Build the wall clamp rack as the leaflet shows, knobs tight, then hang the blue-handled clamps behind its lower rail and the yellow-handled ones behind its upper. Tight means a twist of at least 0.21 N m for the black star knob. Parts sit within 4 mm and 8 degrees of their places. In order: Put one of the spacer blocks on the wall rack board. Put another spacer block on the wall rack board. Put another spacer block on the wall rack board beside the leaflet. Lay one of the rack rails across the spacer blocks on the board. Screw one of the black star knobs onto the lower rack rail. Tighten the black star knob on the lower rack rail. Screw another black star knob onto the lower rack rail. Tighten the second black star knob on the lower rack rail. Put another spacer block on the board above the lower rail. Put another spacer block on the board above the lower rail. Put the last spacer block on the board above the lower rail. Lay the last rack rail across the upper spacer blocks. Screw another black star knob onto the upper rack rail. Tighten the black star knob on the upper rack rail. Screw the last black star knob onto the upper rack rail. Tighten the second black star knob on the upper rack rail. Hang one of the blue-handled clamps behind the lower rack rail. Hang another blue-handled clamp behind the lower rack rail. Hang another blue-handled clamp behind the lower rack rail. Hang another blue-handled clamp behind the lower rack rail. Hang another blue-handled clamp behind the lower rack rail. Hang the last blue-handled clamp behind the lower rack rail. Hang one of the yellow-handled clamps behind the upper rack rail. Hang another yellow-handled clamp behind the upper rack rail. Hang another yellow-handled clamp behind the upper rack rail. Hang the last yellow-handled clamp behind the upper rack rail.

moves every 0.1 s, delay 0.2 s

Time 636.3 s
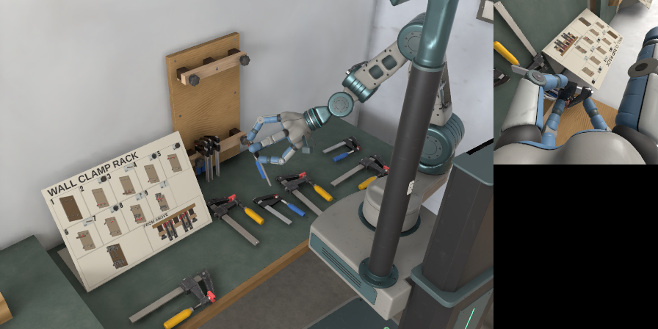C538 R508714548412548494457427554048t500466657i627500635m500533657r454500665e602628537

R498491535502494508500
R495493537502495507500
R492495537502495507500
R489496536502496507500
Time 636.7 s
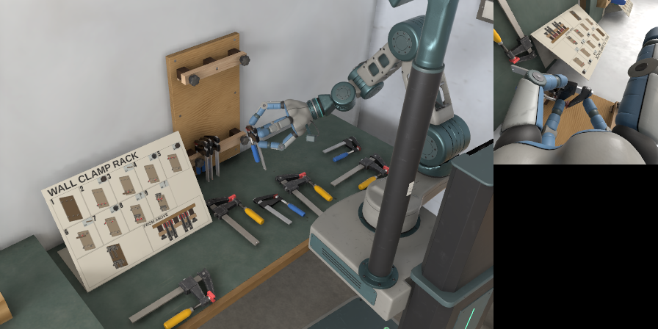C538 R508709564407535487463420546048t500466657i627500635m500533657r454500665e601635550

R487497535501496506500
R482498533501498504500
R479499532501499503500
R476500530
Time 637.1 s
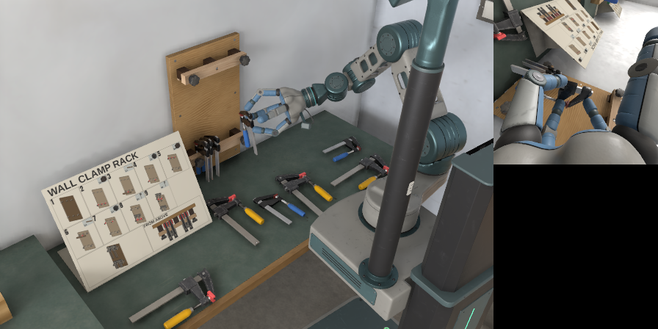C538 R503708577406529482466416543048t500466657i627500635m500533657r454500665e597643563

R476501528e485517516
R479501522e487514512
R485501514
R492501507
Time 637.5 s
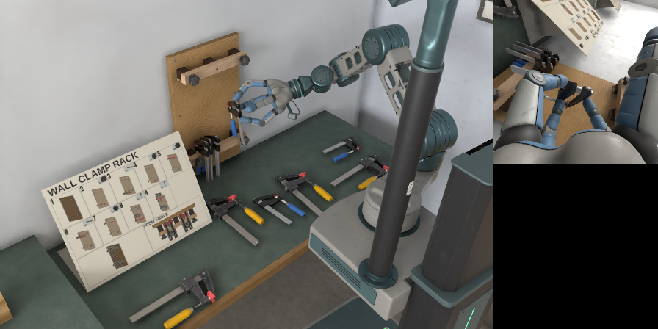C538 R493708590406527481467415542047t500466657i627500635m500533657r454500665e590650571

hold
R500499500
hold
hold
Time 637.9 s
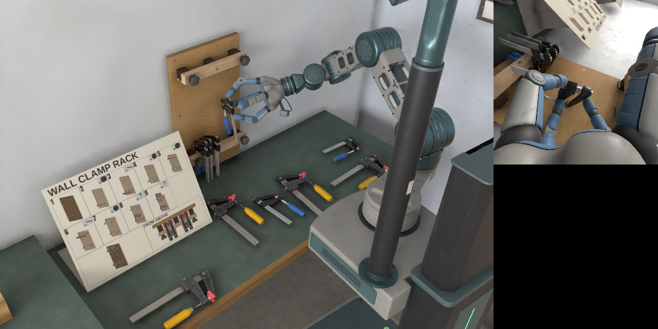C538 R490709592405527481468415542047t500466657i627500635m500533657r454500665e589651572

hold
R500499500500500501500
R499500500500498502500
R498501501500496503500
